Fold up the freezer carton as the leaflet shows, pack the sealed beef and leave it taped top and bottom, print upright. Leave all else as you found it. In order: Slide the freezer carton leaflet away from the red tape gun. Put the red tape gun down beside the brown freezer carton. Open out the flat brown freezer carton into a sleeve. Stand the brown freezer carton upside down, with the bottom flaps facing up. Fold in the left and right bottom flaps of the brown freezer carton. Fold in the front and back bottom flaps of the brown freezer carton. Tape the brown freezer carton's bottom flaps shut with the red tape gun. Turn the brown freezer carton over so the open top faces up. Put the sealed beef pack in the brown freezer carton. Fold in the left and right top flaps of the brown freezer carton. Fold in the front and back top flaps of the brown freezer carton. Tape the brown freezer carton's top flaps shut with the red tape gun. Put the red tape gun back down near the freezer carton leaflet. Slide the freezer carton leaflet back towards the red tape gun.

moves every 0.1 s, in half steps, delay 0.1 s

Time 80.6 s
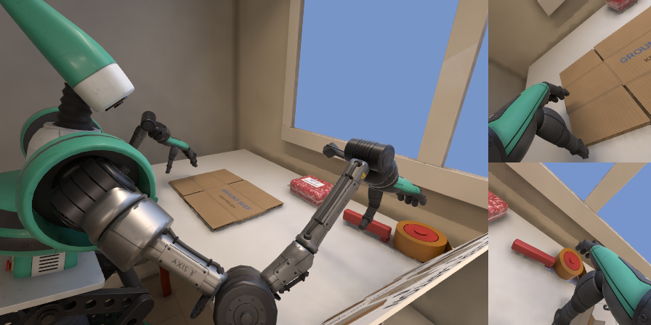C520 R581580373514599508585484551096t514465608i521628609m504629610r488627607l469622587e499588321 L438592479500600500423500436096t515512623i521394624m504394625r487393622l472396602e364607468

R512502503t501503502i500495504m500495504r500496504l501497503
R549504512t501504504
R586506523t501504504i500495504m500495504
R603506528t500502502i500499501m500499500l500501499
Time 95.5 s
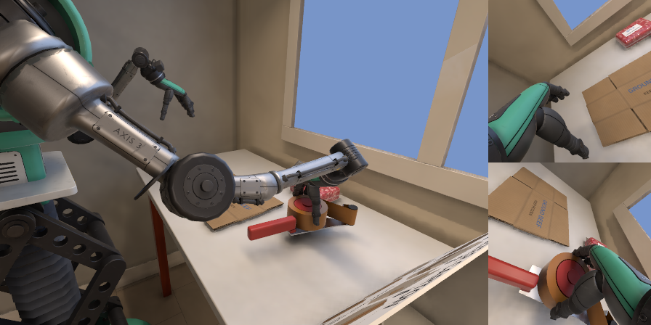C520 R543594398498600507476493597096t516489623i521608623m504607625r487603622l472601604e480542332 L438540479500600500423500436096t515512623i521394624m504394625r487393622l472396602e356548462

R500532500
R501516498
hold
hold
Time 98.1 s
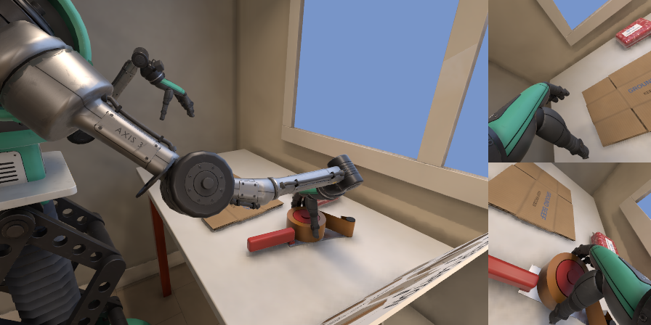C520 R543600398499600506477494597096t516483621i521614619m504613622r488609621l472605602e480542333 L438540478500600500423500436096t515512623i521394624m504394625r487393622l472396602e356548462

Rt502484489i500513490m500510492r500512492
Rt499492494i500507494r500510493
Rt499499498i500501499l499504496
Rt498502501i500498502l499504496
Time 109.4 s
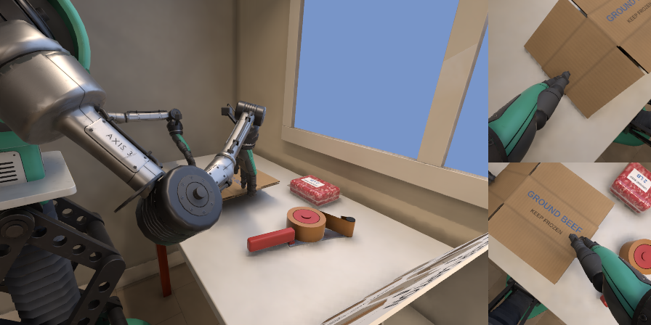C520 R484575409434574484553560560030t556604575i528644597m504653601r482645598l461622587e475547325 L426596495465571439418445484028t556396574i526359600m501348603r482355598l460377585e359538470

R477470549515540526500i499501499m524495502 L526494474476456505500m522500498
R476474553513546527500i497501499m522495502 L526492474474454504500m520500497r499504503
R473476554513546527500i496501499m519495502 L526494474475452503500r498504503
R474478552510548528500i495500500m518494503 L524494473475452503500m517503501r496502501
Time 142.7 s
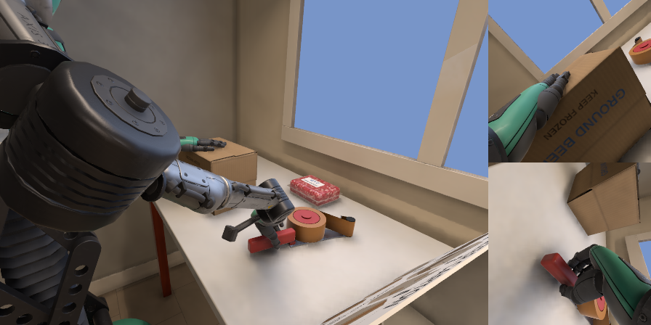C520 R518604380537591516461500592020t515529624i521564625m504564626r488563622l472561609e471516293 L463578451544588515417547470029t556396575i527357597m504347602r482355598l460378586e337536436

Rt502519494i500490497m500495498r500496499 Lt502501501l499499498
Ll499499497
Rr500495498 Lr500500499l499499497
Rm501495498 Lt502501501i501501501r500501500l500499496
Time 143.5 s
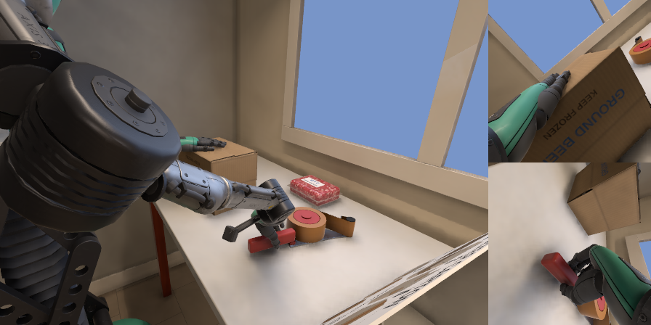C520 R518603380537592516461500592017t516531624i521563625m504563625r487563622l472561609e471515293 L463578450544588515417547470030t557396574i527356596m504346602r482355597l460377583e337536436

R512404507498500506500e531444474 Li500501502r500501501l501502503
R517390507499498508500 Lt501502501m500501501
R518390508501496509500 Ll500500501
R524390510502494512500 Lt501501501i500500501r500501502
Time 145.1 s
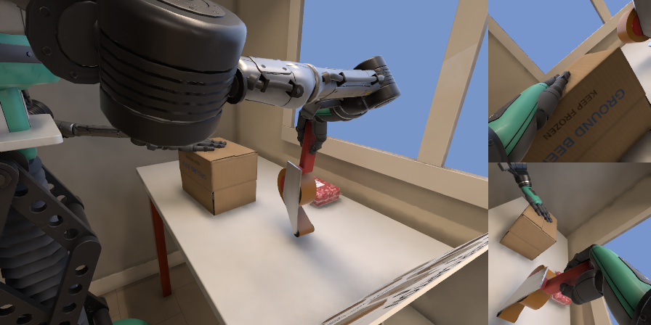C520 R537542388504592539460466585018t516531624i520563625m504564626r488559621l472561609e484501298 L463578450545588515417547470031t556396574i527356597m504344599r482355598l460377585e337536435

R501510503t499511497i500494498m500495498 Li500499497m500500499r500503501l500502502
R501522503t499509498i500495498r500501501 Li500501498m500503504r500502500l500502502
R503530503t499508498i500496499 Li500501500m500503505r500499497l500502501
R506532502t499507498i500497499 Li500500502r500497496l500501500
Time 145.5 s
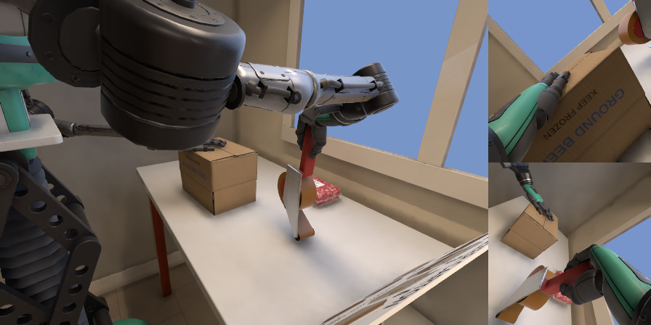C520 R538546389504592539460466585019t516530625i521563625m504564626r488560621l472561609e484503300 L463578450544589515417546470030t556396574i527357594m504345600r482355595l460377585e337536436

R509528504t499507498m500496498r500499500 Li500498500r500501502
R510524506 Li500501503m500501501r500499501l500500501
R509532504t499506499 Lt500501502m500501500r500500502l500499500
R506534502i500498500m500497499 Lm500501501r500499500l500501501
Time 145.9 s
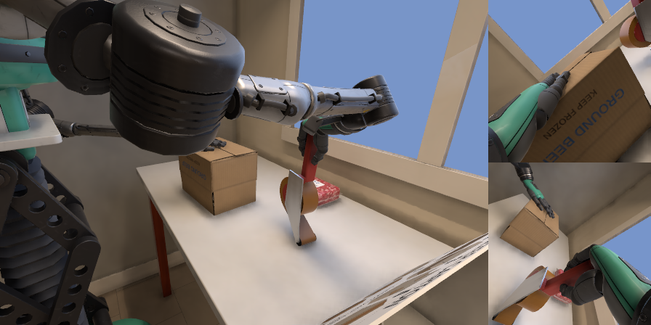C520 R540550389505592539460466585019t515529624i521563625m504563625r487561622l472561609e484504303 L463578450544589515417546470031t556396574i527355595m504345600r482353594l460376584e337536436

R504528502t500506499 Li500502503m500503503r500502503l500501501
Ri500499500m500499500 Lt502502501
Rt501508498 Li500503503l500502502
Lt501502502i500505505m500503503
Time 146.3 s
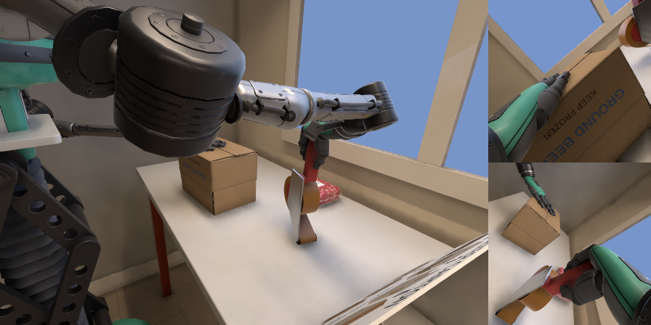C520 R540551389505592539460466585020t514527625i521563625m504562625r488560622l472561609e484505304 L463578450544588515417547470030t555396574i527356596m505346601r482354596l460377584e337536436

Rt501510498i500498499r500498499 Li500504504m500503504r500501502l500502502
R500514500t502520494i500493498m500497499r500497499 Lt500501502i500502502m500503504r500501502
Rt504532488i500487496m500494498r501496498 Lr500501501l500502502
R500512500t505538484i499484494m500492497r501496499 Lm499502502r500502502
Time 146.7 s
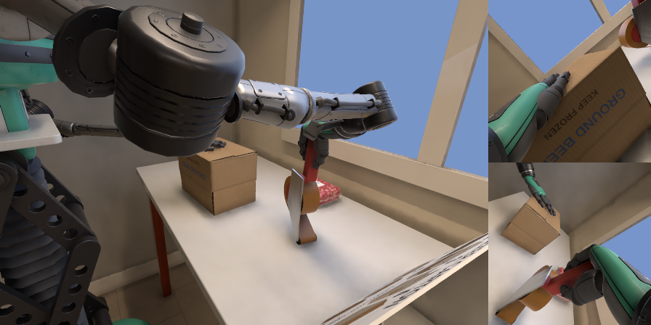C520 R540551389505592538460467585018t515529624i521562625m504561625r488559621l472561609e484505304 L463578450545588515417547470029t555396574i527357597m505347602r482355598l460378586e337536436

Li499501501r500503503
Rt505537484i499483494r500497499l500499500 Lt501501501r500500499
R500510500m501492497r500496499 Lr500499498
Ri500482493
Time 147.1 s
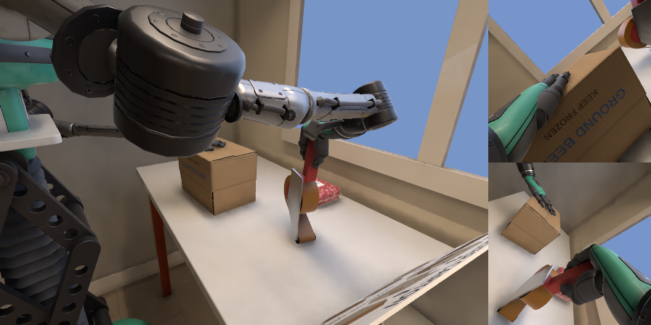C520 R540551389506592538460467585017t515530624i521562625m504561625r488558621l472560609e484505303 L463578450545588515417547470029t555396574i527357597m504347603r482356599l460379586e337536436

Lr500499498
R499510502 Lm500501501r500499497
Lr500499497
R499506502 Lr500500497l501500501
R497472503503498503500 Lr500499496
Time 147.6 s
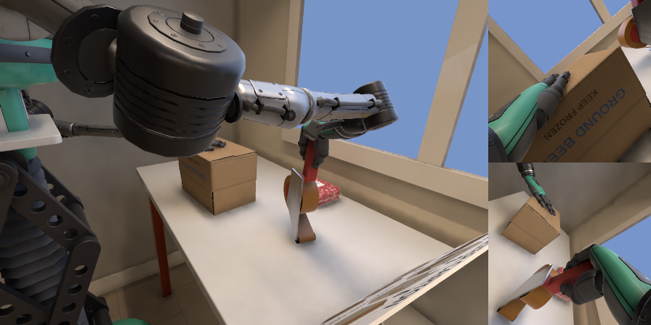C520 R540551389506592538460467585017t515530625i522562625m505561625r488557620l472560609e484505303 L463578450545588515417547470029t555396574i527357597m504347602r482355598l460379586e337536436

R491424505 Li500500501r500501498l500499500
R477392519508496506500 Lt500501502r500500499
R455392531510492508500e507474483 Lr500499500
R440402540513488510500e506480490 Lt501501502i500503503l500502503
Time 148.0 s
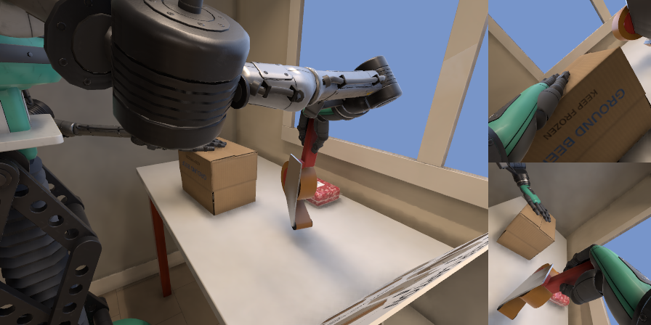C520 R537537392502591541459463583016t516530625i522562625m505562625r488556620l472560609e485500300 L463578450544588514417547470030t555396574i527356596m504346601r482355595l460377585e337536436

R440402540513488510500 Li500504504m500502503r500500502
R439406542515488511500 Li500503503r500502503
R440404540515488511500 Lt502502501i501500500r500501502
R436408545513488510500 Lt501502502
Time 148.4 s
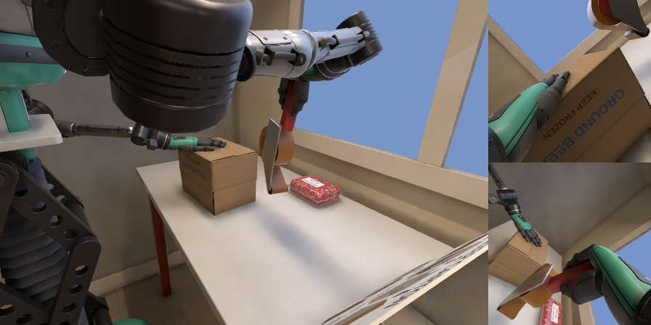C520 R523517400493587549455454576016t516530625i522562625m505562625r488556620l472560609e486498299 L463578450544588515417547470029t555396574i526357597m504347602r482355597l460378586e337536436

R434412548514488508500 Li501501500m500501501l501501501
R432424558514490508500e511498526 Lt501501502i500501500
R432436569512494507500e511502535 Lt500501502l500501500
R429452581508496506500e511506546 Lt501501501l500500498
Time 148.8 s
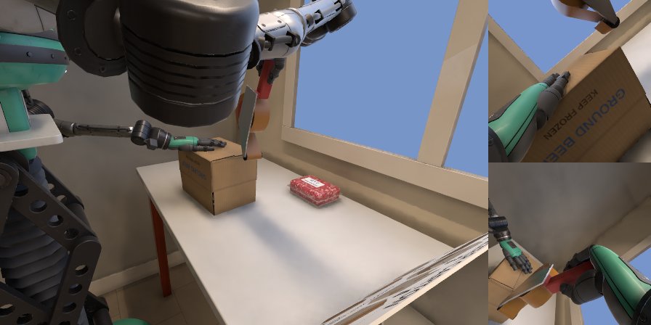C520 R509500411485582555452445569016t516530625i522562625m505562625r488556620l472560609e488498304 L463578450544588514417547470030t556396574i527357596m504346602r482355597l461378586e337536436

R427468591507498505500e510512554 Ll500499498
R429478596507500505500e509512560 Li500499500
R428480598507500505500e507512566 Lm500502502
R428482598e505506571 Li499502502r500502502l500500501
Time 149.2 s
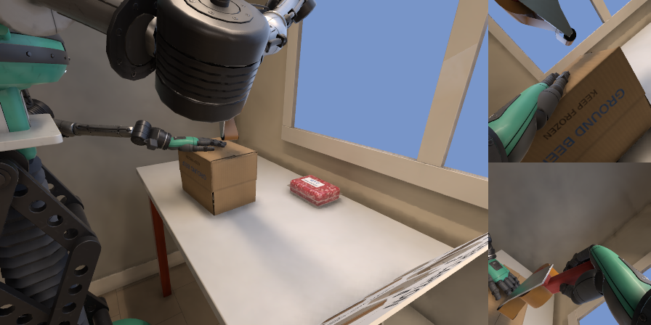C520 R494494430482580557453442566016t516530625i522562625m505562625r488556620l472560609e491499317 L463578451544589514417547470030t555396574i527355595m504346601r482354596l461377584e337536436

R429488596e503500575 Lt501502502i499502502m500502503
R428496598499502497500 Li499502502
R426502599495502496500 Li500502503
R425506601492502492500 Lt502502502r500502502
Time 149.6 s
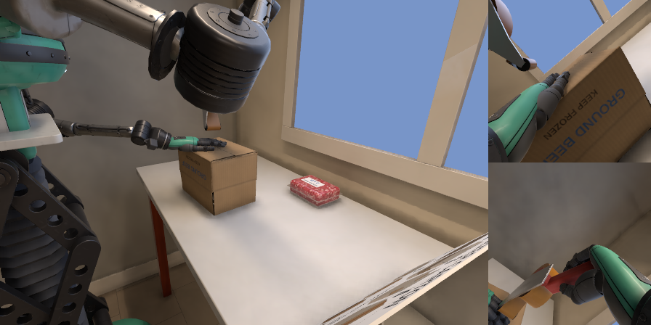C520 R479492450482581557452443566016t516530625i522562625m505562625r488556620l472560609e491498334 L463578451544588514417547470030t555396574i527356596m504346601r482355597l461376584e337536436

R426508599489500491500 Lt503502502
R428510598489500489500 Li499502502m500502502
R428510598489502489500e476464598 Lt502502501r500502503
R428512598489502489500e467460599 Lt500501501m500502501
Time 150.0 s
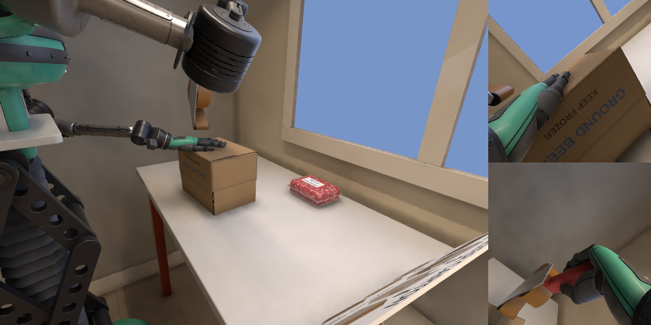C520 R464494470487586549448452571016t516530625i522562625m505562625r488556620l472560609e488492355 L463578451545588514417547470030t556396574i527357597m504346602r482355597l461377585e337536436

R429512596489502489500 Lm500501500
R452510567492502492500 Lm500502502r500502502
R481504529 Lm500503503
R503500503i498481492m500490496
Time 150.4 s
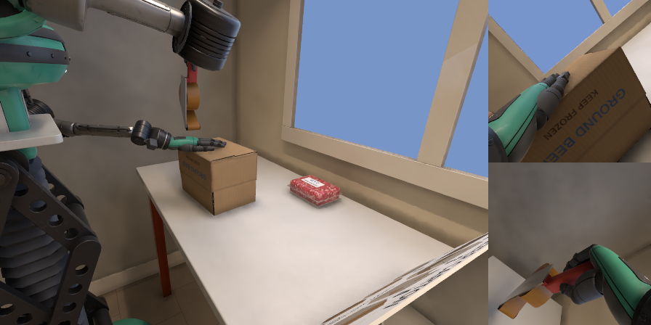C520 R451497486493591542446461575016t516531624i522563625m505562625r488556620l472560609e481486369 L463578451545588514417547470030t555396574i527357597m505347601r483355597l461377585e337536436

Lt500501502m499503503
Lt499501502m499503503
Lt498500502m500503504
Lt497500502r500502502
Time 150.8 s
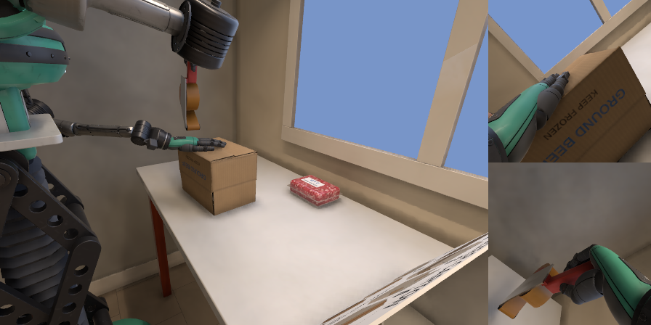C520 R452497485493590543446461575016t516531624i521563625m504562625r488555620l472560609e481486369 L463578451545588514417547470029t554396574i527357597m504347602r482355597l461377585e337536436

R504500502
Lm500502503
hold
Lt497500501m501502502r500501502
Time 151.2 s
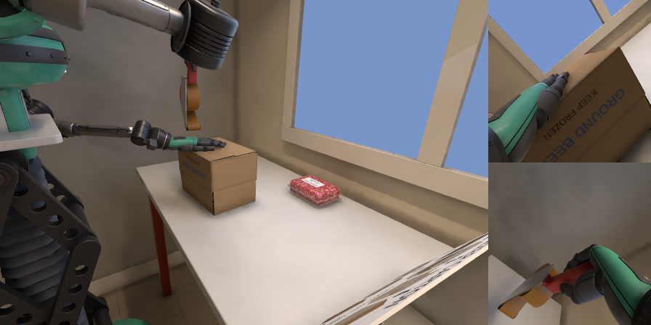C520 R452497486494590543446461575016t516531624i521563625m504562625r488555620l472560609e481487369 L463578450545588515417547470029t553396575i526357597m504347602r482355597l461377585e337536436

Lm501501501
R499510502500498500500 Lt497500501
R497542503498494495500 Lt499501501m501502502r500501501
R496572505496490490500
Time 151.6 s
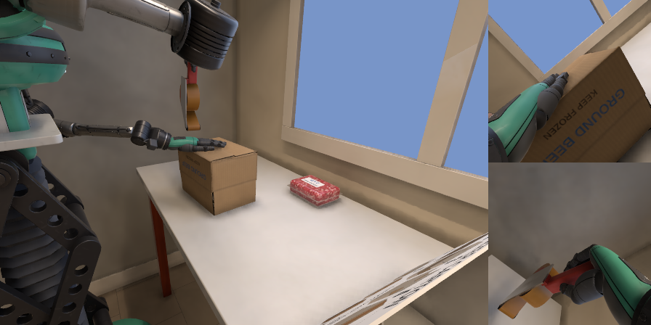C520 R452499486494590542445461574016t516531624i521563625m504562625r488555620l472560609e481488369 L463578450544588515417547470029t551395574i526357597m504346602r482355598l461377585e337536436

R497584503495490487500 Lt499500501i500501501
R504576495496492490500 Lt501501502r500501501
R516554478495496491500 Li500501502
R527530466492500492500 Lt499501501m500503502
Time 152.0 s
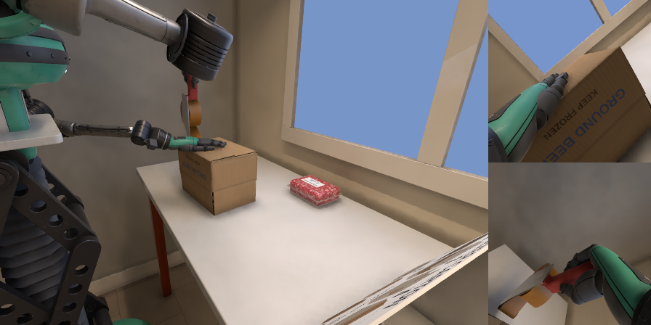C520 R452515485499592538438469572016t516531624i521563625m504562625r488555620l472560609e479493369 L463578451544588514417547470029t551395574i527356596m504346602r482355597l461377585e337536436

R531514463488500488500e522482483 Lr500502501
R530508465481500483500 Li500504504
R528502464478500480500 Lt501501501i500505505m500503504r500502502
R524500469480502481500 Lt503501501i500504503m500503503r500501502
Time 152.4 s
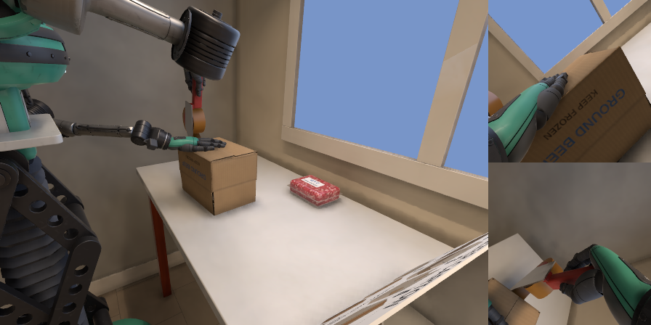C520 R458519477508595529436483574016t517531625i521563625m504562625r488554620l472560609e483489365 L463578451544588514417547470028t550395574i527357597m505347601r482355597l461377585e337536436

R517498481 Lt502501501i500501500m500503504
Rt501533485i499478492 Lr500502502
Lt500501501i500501502m500503504
R503498499494500498500 Li499502502m499503503
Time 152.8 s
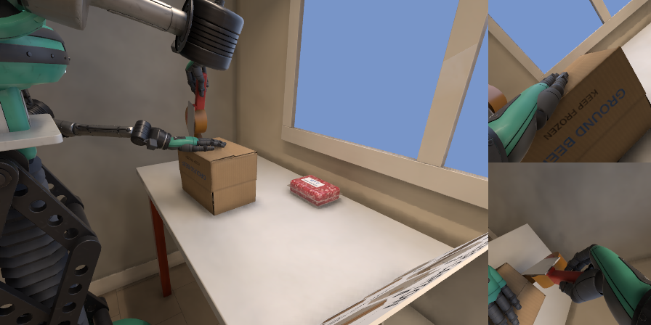C520 R460519474513596524435490576016t518533624i520566625m504563625r488555620l472560609e484488364 L463578451545588514417547470028t551395574i527357597m505347602r483355597l461377585e337536436

R503498499 Li499502502m499502503
Rt500531485i500476491m500488495r500499500 Li499501501r500502503
R503500497493500495500 Lt503501501
R503498499487500490500 Lt502501502m499502502r499502502
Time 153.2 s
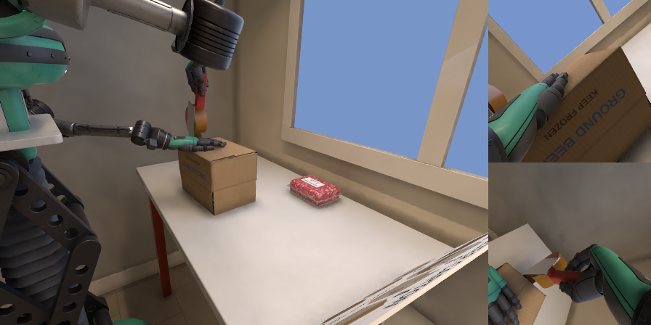C520 R460519474514596524435491575016t518533624i520566625m504563625r488555620l472560609e484487365 L463578451545588514417547470029t551395574i527357597m505347602r483355598l461377585e337536436

R502498501482502486500t499531485m501489495 Lm499501501
R502498501485502489500 Lt499500502
Rt497529486m501487494 Lm500502502
hold
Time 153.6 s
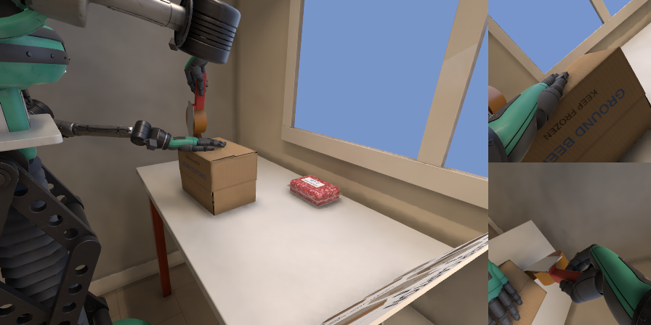C520 R460518475518597519435498576016t518535624i519568626m503564626r487555621l472560609e483485368 L463578450545588515417547470029t553395574i526357597m504346602r482355597l461377585e337536436

Lr500502503
R506496496493500497500 Lt498501501i501501502r501502503
R508482492496502498500t496528487i501473491r501498499
R508466490497502501500 Lt500501501r501502502
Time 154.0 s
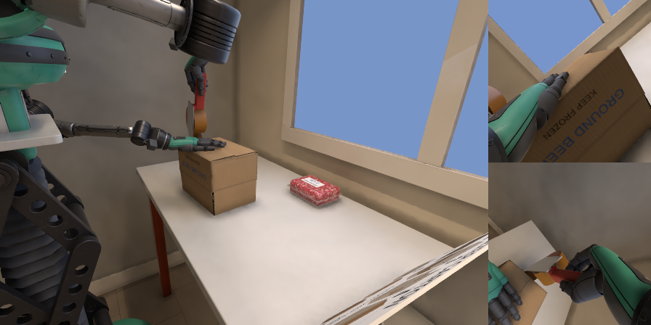C520 R460518474518597519435497576016t518535624i519568626m503564625r487555621l472560609e483485367 L463578450544588515417547470028t552395574i527356597m504347602r482355598l461377585e337536436

R508458492 Lt499500501i500502502
R508458490498500499500 Lt500501502i499503503
R517466481507500505500 Lr499502502
R527476468514500513500t495529486i499473490r501497499 Li500501500
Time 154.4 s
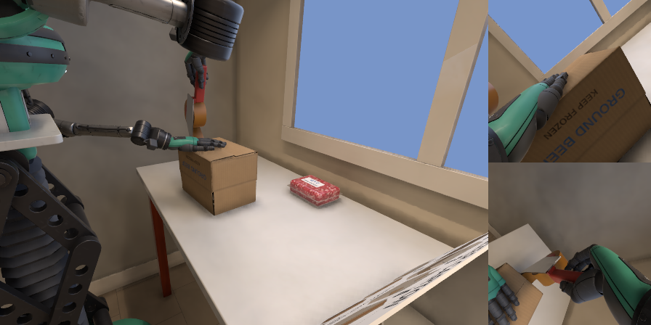C520 R461510473515596523435492576016t518534624i521567626m503564625r488556621l472560609e485484364 L463578451544588515417547470028t551395574i527357597m505347602r483355598l461377585e337536436

R538490457522500520500 Li500501501
R540498452524500521500 Li500501501
R539506454523500518500i500476491 Lt499500501m499502502
R536508456518500514500e512532431
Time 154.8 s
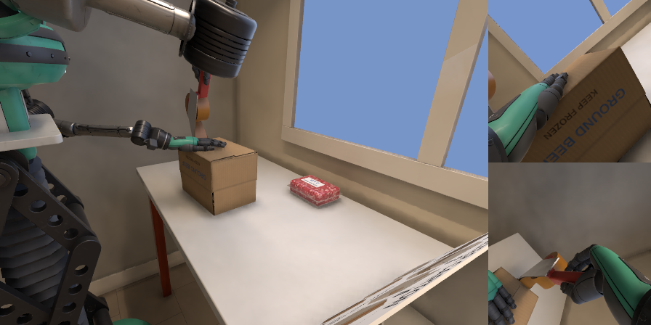C520 R467508465502592539437470572016t515533624i520564625m503563625r488556621l472560609e490494348 L463578451544588515417547470028t550395575i527357597m505347602r482355598l461377585e337536436

R536510456512500512500e509522437
R536510456510500508500 Lt501501501
R532512459506500507500 Lt502501501
R527512466505500504500 L498510499
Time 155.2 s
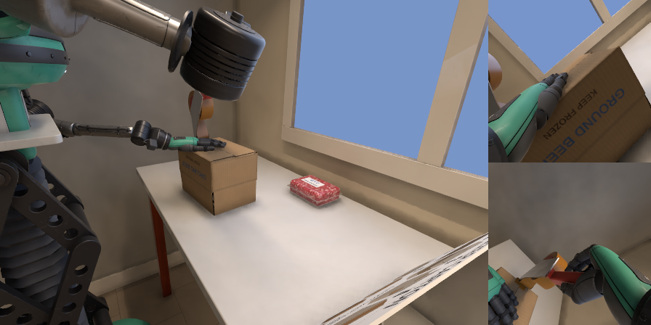C520 R473510456494587549440458568016t515532624i519564625m503563625r488555621l472560609e491499336 L463578450544588515417547470028t550395575i527356597m504347602r482355597l461377585e337536436

R518510477 L496494494t502501500
R514508487499500502500 L494480482t502502500m500502503
R511506489499500502500 L493476460499498502500t503501500r500501502
R510508487502500501500 L481480442i500499499m500499499r500499499
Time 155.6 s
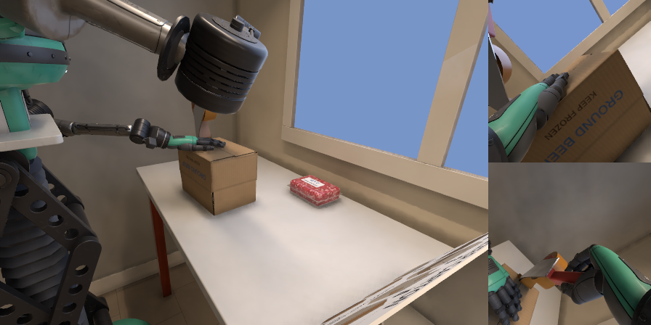C520 R477511452492585551442454567016t515532624i519564625m503563625r488555621l472560609e490501331 L462576448543589515416545470028t553396575i527358598m504348604r482357599l461377585e336536434

R508506486502500501500 L456490429499498502500t502500499
R511506483502500501500 L436498430r500499498
R512508481503500503500 L434506440m501499499e438486452
R518512477505500504500 L449514457e453486463
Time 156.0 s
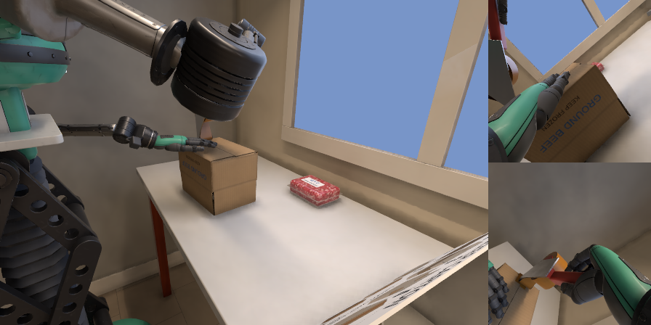C520 R479512449490584554443451566016t515532624i519564625m503563625r488555621l472560609e490503327 L452574434542590515416544468029t555396574i527357597m504347603r482356598l461377585e325535424

R525516471507500505500 L473524478e476494475
R531518463510500506500 L492530492e496500483
R533522457511498509500 L502528501e504504491
R532520461510500508500 L502522501m500501500r501501501e505502493
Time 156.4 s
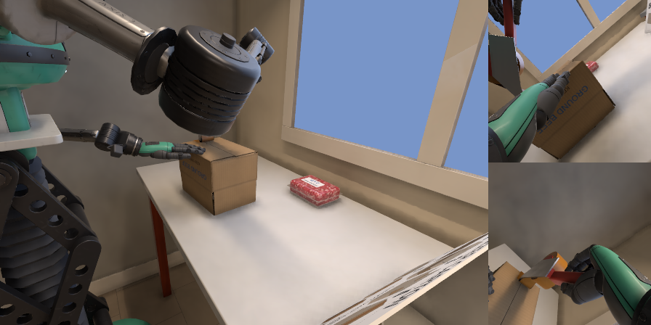C520 R484515442486579560446443562016t515532624i519564625m503563625r488555621l472560609e487507320 L447578430543589515417545468031t555396574i526355595m504345600r482354596l461376585e322535419

R518514477505500504500 Lm500501501r501501502l499501501e503502499
L498514499i500503504m500503503r501501502
Li501504505m500503503r501502503
Lm500503504r501503504
